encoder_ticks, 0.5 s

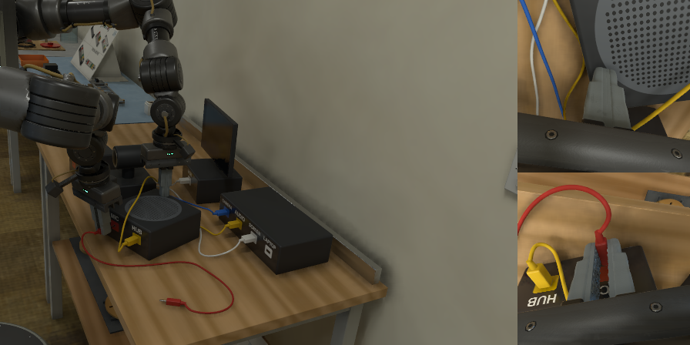R joints 87 16 -106 119 -69 -18 136, 420 -78 49, 10 14 -98, -81 58 0, 10. L joints 104 3 -125 91 -56 13 -60, 525 64 87, 0 0 -100, -85 -52 0, 0. Torso joints 710. Base. Camera 739 -1082 635, 1 93 -38, 99 4 12
3039,2236,841,3403,1258,1844,3590,10,3232,2078,629,3087,1413,2197,1366,0,710,0,0,2048

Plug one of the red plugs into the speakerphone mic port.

3044,2226,836,3388,1266,1851,3585,0,3235,2073,614,3086,1428,2202,1369,0,708,0,0,2048
